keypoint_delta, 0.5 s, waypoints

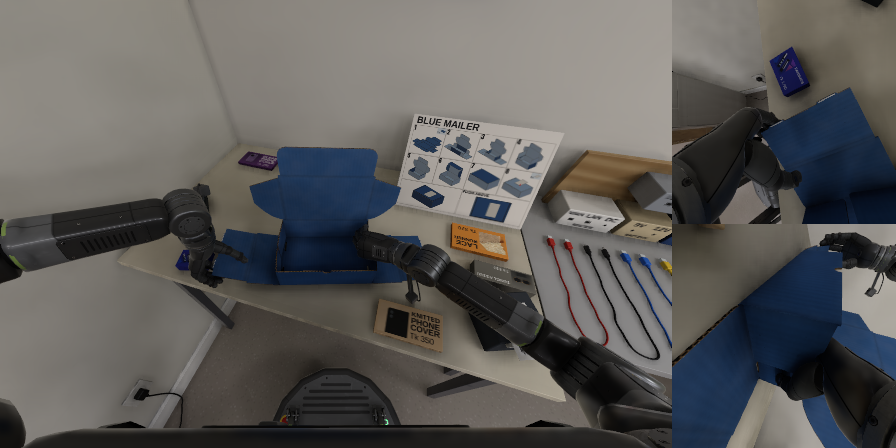R 91 563 416, -4 52 85, -100 -1 -4, 0, tips 15 41 122, 20 54 126, 4 53 125, -13 52 121, -28 48 109. L -273 542 314, 49 87 9, 85 -50 16, 63, tips 15 -8 124, 21 -86 125, 4 -85 125, -12 -86 121, -27 -89 109. Base. Head 0 49. Camera 1410, 0 76 64, 100 0 0

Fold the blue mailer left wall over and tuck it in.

R500507499500501500500501500t504525487i500484494m501491495r501496498 L508489497501497501507495526t500500500i500502501m500500500r500500500l500499500 B500500500 E500500
